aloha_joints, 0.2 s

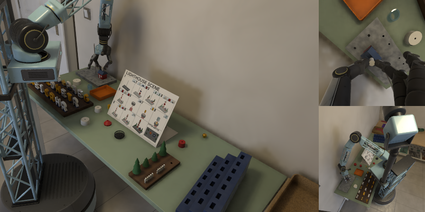R joints -30 57 32 106 -46 33 -79, 415 520 117, -6 1 -100, -98 18 6, 12, tips 0 -19 176, 30 94 176, 0 17 177, -30 95 176. Torso joints 640. Base. Camera 331 -1312 951, 24 81 -54, 97 -24 8
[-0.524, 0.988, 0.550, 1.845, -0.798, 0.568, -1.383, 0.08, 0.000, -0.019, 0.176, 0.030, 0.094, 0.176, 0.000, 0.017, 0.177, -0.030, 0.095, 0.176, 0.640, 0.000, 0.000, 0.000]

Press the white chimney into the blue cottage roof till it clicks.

[-0.531, 0.999, 0.541, 1.841, -0.805, 0.558, -1.378, 0.00, 0.000, -0.006, 0.171, 0.030, 0.095, 0.176, 0.000, -0.003, 0.169, -0.030, 0.095, 0.176, 0.640, 0.000, 0.000, 0.000]
